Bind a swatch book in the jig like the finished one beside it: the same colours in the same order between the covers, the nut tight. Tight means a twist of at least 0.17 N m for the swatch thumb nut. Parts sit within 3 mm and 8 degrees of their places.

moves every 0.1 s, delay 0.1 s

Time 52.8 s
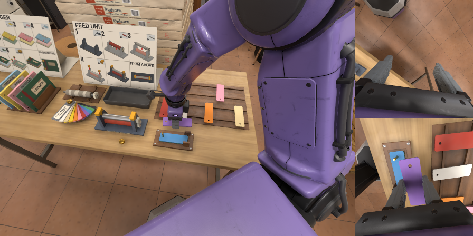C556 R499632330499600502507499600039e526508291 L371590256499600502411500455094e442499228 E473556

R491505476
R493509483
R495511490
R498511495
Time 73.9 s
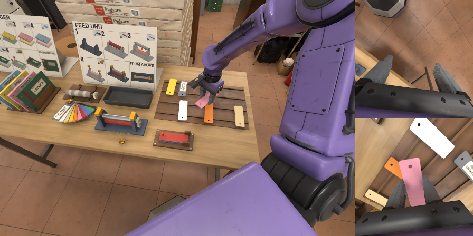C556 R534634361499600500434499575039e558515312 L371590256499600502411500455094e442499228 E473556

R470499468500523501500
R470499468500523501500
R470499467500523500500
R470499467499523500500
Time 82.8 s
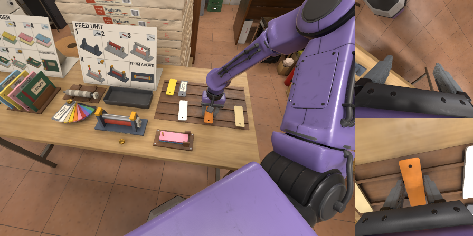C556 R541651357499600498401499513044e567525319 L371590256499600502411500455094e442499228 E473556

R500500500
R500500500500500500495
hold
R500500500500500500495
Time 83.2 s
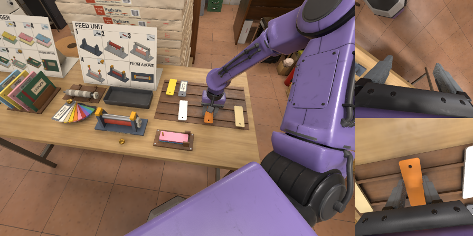C556 R541651357499600498401499513039e567525319 L371590256499600502411500455094e442499228 E473556

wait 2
R500494500
R500488499500501500500
R499479499500503500500
R498473499500506500500
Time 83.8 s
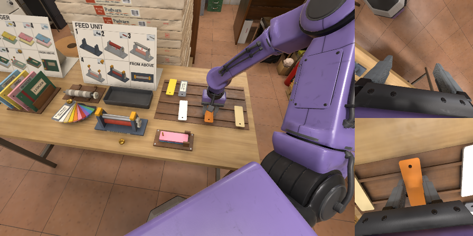C556 R541649356499600498401499514039e567524318 L371590256499600502411500455094e442499228 E473556

R496470497500512500500
R493472494500517500500
R488477490500521499500e489482484
R484482488500523499500e484484486
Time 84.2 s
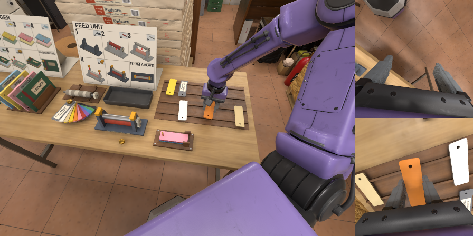C556 R538638355499600499405499531039e566516311 L371590256499600502411500455094e442499228 E473556

R481487485499523500500e480486488
R479491484499523500500e477487488
R478494483500523501500
R478496483500523500500
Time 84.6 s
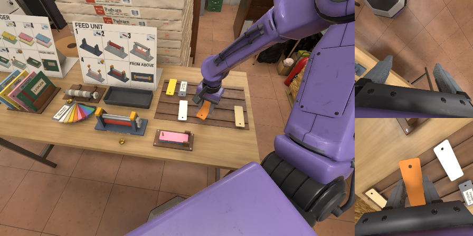C556 R532635350499600499415500553039e561512308 L371590256499600502411500455094e442499228 E473556

R478498482500523500500
R478499482500523500500
R478499482500523501500
R478498482500523501500
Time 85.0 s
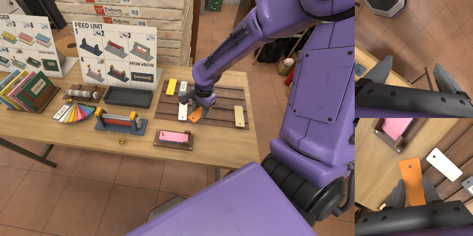C556 R524634343499600500435499576039e549509303 L371590256499600502411500455094e442499228 E473556

R478498482500523500500
R478499482500523500500
R477499482500523500500
R477498482500523501500
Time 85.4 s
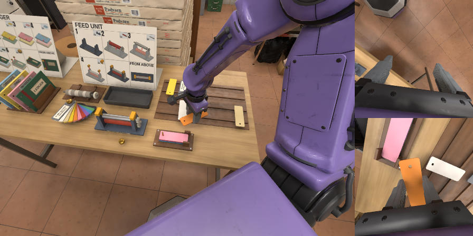C556 R516633337499600501458499591039e540507298 L371590256499600502411500455094e442499228 E473556

R477498482499523501500e481497487
R478498482499523501500e482498487
R478499482500523500500e481498486
R478499483500522500500e480499484
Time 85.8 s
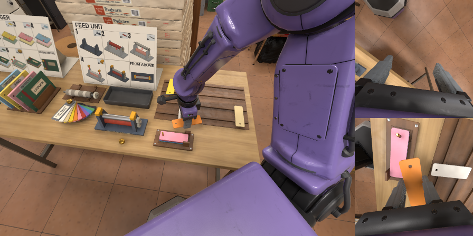C556 R508633330498600501484499599039e533506293 L371590256499600502411500455094e442499228 E473556

R477499483500522500500e480500483
R478499483500522500500
R479501483500517500500
R481504484500511500500
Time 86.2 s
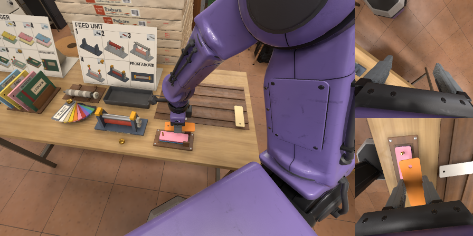C556 R500633325499600501509499600039e526506287 L372590256499600502411500455094e442499228 E473556

R485507488
R490510492500502501500
R495510496
R498509498
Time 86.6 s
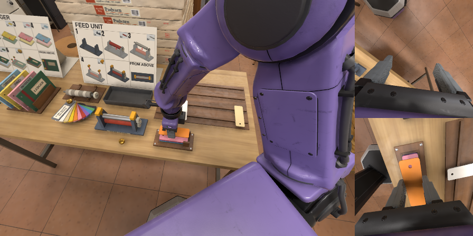C556 R496635321499600501513499599039e523507286 L372590256499600502411500455094e442499228 E473556

hold
hold
hold
hold
R500502501
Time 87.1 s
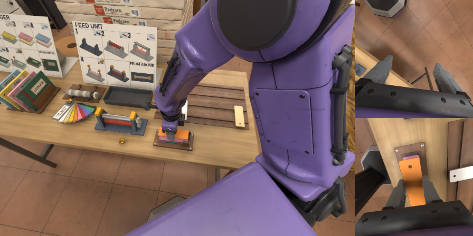C556 R495637321498600501513499599039e522508287 L371590256499600502411500455094e442499228 E473556

R500503502
hold
hold
hold
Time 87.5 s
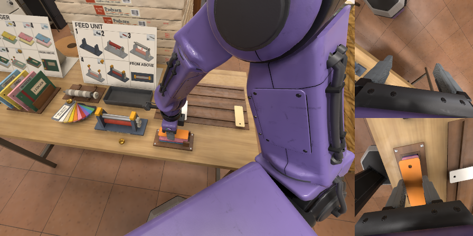C556 R495638321498600501513499599039e521509288 L371590256499600502411500455094e442499228 E473556

hold
R500501500
R500502500
R500503500
R500504500
R500504500
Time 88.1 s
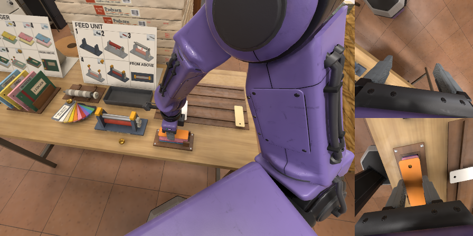C556 R495638322498600501513499599039e521509289 L371590256499600502411500455094e442499228 E473556

R500504500
R500505500
R500505499
R500506500
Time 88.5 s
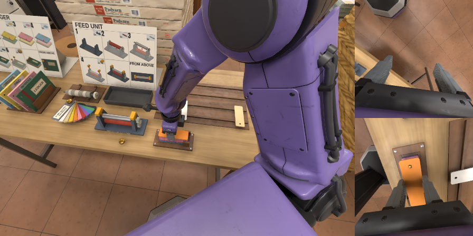C556 R495640322498600501513499599039e520510290 L371590256499600502411500455094e442499228 E473556

R500507500
R500509500
R500510500
R500509500
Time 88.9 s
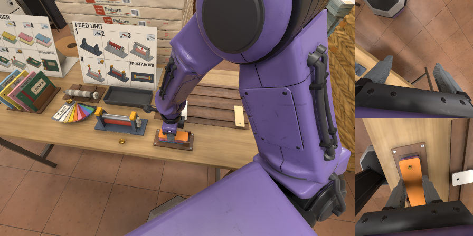C556 R495642322498600501513499599039e519511291 L371590256499600502411500455094e442499228 E473556

R500507500
hold
hold
hold
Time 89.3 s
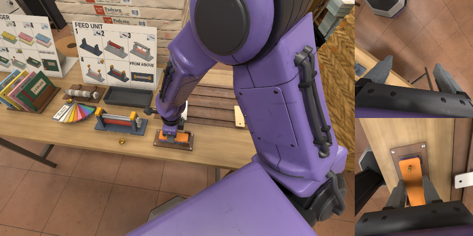C556 R495645322498600501513499599039e518513293 L371590256499600502411500455094e442499228 E473556

R500500500500500500514
R500500500500500500510
hold
hold
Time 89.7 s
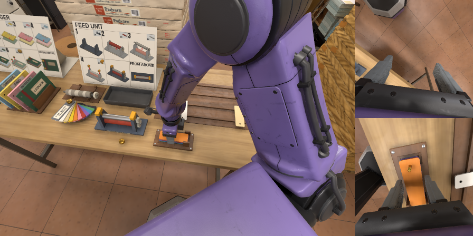C556 R495645322498600501513499599049e518513293 L371590256499600502411500455094e442499228 E473556

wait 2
R500493500
R500486501
R500477507500499500500
R500474515500496500500
R499478526500490500500
